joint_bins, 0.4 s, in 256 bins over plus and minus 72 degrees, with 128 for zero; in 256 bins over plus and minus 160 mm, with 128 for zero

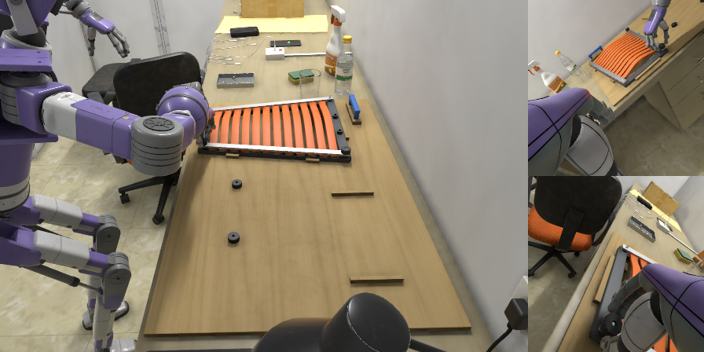R joints 109 53 -92 119 68 -47 14, 467 -78 825, 0 0 -100, 55 84 0, 31, tips 15 24 124, 24 70 126, 6 70 126, -10 40 66. L joints 98 127 -62 135 123 -53 -30, 297 361 984, 0 1 -100, -83 56 0, 96, tips 15 12 123, 21 -106 124, 4 -106 125, -13 -107 122. Torso joints 348. Base. Camera 192 -1105 1479, 33 72 -61, 90 -44 -3

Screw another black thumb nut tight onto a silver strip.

128 128 128 128 129 129 127 66 128 130 129 128 124 128 128 124 128 128 128 128 128 128 128 128 128 128 128 255 128 128 128 128 128 128 128 128 128 128 128 128 128 128 128 128
